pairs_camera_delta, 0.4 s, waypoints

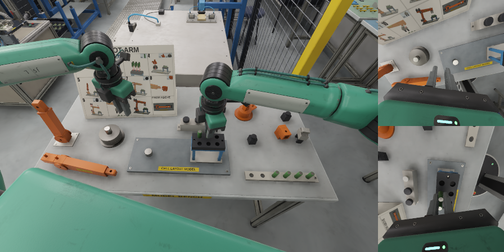R 67 20 592, 0 61 79, 23 77 -60, 13. L -216 -52 587, 1 61 79, 89 36 -28, 20. Base. Head 17 52. Camera 624, 0 -61 -79

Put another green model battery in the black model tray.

R: position x=-1 y=+2 z=+4 grip=-12 | L: position x=+0 y=+0 z=+0 | head pan=-0.1 tilt=+0.0
